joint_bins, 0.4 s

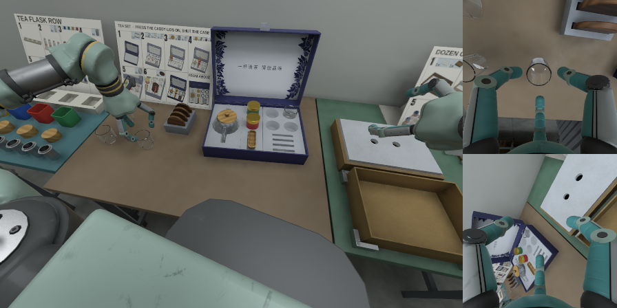R joints 122 56 -110 137 -147 80 61, 514 -208 248, 77 13 -63, -62 -8 -78, 95, tips 0 -56 147, 49 28 147, -48 28 147. L joints 83 85 -81 111 -125 108 -51, 384 480 89, 6 -1 -100, 73 -68 5, 65, tips 0 41 146, 35 -20 147, -35 -20 146. Torso joints 292. Base. Head 22 52. Camera 94 29 520, 56 23 -79, 37 -93 0

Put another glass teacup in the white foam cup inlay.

128 128 128 128 128 128 128 172 128 128 128 128 128 128 128 128 128 117 128 124 128 130 109 138 120 128 128 128 128 128 128 128 128 128 128 128 128 128 128 128
